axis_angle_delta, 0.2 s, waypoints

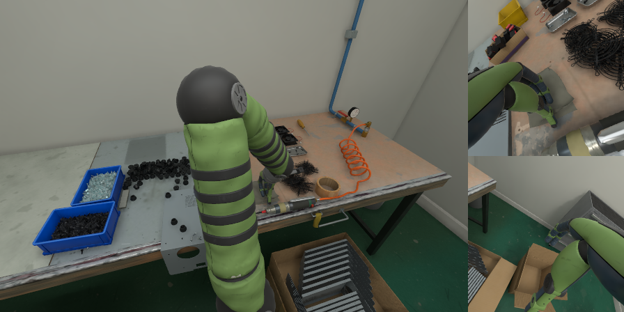R 561 43 1075, 0 0 -100, 100 0 0, 118, tips 15 -28 141, 23 110 144, 6 110 144. L 276 599 777, 0 -11 -99, 0 -99 11, 27, tips 15 -20 147, 23 -61 143, 6 -62 143. Camera -5 85 1413, 21 77 -60, 96 -27 0

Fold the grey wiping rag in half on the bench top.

right position: 0.0 0.0 0.0; rotation: 0.85 -0.53 -0.01 0.1
left position: 0.0 -0.1 -0.3; rotation: -0.78 -0.49 -0.38 0.1; gripper: 2.7; thumb: 0.0 0.0 0.0; index: 0.0 -0.1 0.1; middle: 0.0 -0.1 0.0
